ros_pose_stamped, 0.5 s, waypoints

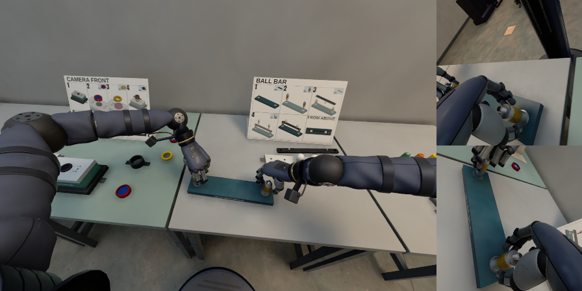R 435 -120 64, 0 0 -100, 66 76 0, 33, tips 15 22 124, 24 71 126, 6 70 125, -10 40 62, -21 40 57. L 440 140 65, 0 1 -100, 68 73 1, 33, tips 15 -22 124, 24 -70 125, 7 -71 125, -10 -40 64, -21 -39 57. Camera 130 11 557, 70 10 -71, 14 -99 0
right_pose: {position: {x: 0.4354, y: -0.1200, z: 0.0644}, orientation: {x: 0.350, y: 0.937, z: -0.002, w: 0.000}}
right_gripper: {position: 0.0330}
right_thumb: {thumb_x: 0.0150, thumb_y: 0.0224, thumb_z: 0.1245}
right_index: {index_x: 0.0239, index_y: 0.0706, index_z: 0.1258}
right_middle: {middle_x: 0.0059, middle_y: 0.0703, middle_z: 0.1251}
right_ring: {ring_x: -0.0101, ring_y: 0.0405, ring_z: 0.0623}
right_little: {little_x: -0.0214, little_y: 0.0396, little_z: 0.0573}
left_pose: {position: {x: 0.4397, y: 0.1398, z: 0.0650}, orientation: {x: -0.366, y: -0.931, z: -0.003, w: 0.001}}
left_gripper: {position: 0.0330}
left_thumb: {thumb_x: 0.0155, thumb_y: -0.0225, thumb_z: 0.1242}
left_index: {index_x: 0.0238, index_y: -0.0699, index_z: 0.1253}
left_middle: {middle_x: 0.0066, middle_y: -0.0710, middle_z: 0.1248}
left_ring: {ring_x: -0.0100, ring_y: -0.0404, ring_z: 0.0638}
left_little: {little_x: -0.0215, little_y: -0.0389, little_z: 0.0573}

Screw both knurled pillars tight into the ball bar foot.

right_pose: {position: {x: 0.4376, y: -0.1209, z: 0.0642}, orientation: {x: 0.105, y: 0.994, z: 0.000, w: 0.002}}
right_gripper: {position: 0.0327}
right_thumb: {thumb_x: 0.0150, thumb_y: 0.0232, thumb_z: 0.1245}
right_index: {index_x: 0.0240, index_y: 0.0706, index_z: 0.1258}
right_middle: {middle_x: 0.0053, middle_y: 0.0706, middle_z: 0.1250}
right_ring: {ring_x: -0.0099, ring_y: 0.0403, ring_z: 0.0659}
right_little: {little_x: -0.0214, little_y: 0.0396, little_z: 0.0593}
left_pose: {position: {x: 0.4396, y: 0.1398, z: 0.0644}, orientation: {x: -0.121, y: -0.993, z: 0.000, w: 0.001}}
left_gripper: {position: 0.0322}
left_thumb: {thumb_x: 0.0155, thumb_y: -0.0226, thumb_z: 0.1242}
left_index: {index_x: 0.0238, index_y: -0.0698, index_z: 0.1253}
left_middle: {middle_x: 0.0059, middle_y: -0.0708, middle_z: 0.1248}
left_ring: {ring_x: -0.0100, ring_y: -0.0404, ring_z: 0.0658}
left_little: {little_x: -0.0209, little_y: -0.0395, little_z: 0.0594}
